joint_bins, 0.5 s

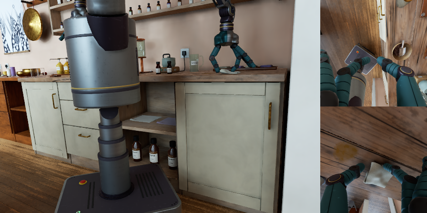R joints -28 70 -18 74 0 44 43, 755 94 930, -1 3 -100, 93 -37 -2, 67, tips 0 -47 232, 37 163 207, 0 48 234, -37 164 207. L joints -6 15 -129 133 34 44 73, -119 602 1176, 0 1 -100, 79 61 0, 22, tips 0 27 232, 37 -160 210, 0 -24 234, -37 -164 207. Torso joints 241. Camera -14 -1203 992, 24 95 -20, 97 -25 -5

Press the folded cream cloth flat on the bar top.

128 128 128 127 128 129 128 84 128 128 128 128 128 128 128 123 128 128 128 128 128 128 128 128 128 128 128 28 128 128 128 128 128 128 128 128 128 128 128 128 128
